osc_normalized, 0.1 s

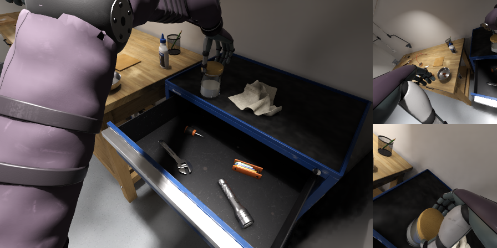R 720 -502 1077, 1 1 -100, 77 -63 0, 72, tips 15 0 140, 21 86 141, 4 88 141, -12 83 136, -28 84 121. L 487 -53 1307, 0 0 -100, -100 0 0, 114, tips 15 24 137, 21 -109 141, 4 -109 141, -13 -110 136, -28 -111 118. Camera 64 -386 1397, 73 -3 -68, -3 -100 2

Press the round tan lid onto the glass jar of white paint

[0.000, -0.001, -0.015, 0.000, 0.000, 0.000, 0.00, 0.000, 0.000, 0.000, 0.000, 0.000, 0.000, 0.000, 0.000, 0.000, 0.000, 0.000, 0.000, 0.000, 0.000, 0.000, 0.000, 0.000, 0.000, 0.000, 0.000, 0.000, -1.00, 0.000, 0.000, 0.000, 0.000, 0.000, 0.000, 0.000, 0.000, 0.000, 0.000, 0.000, 0.000, 0.000, 0.000, 0.000]
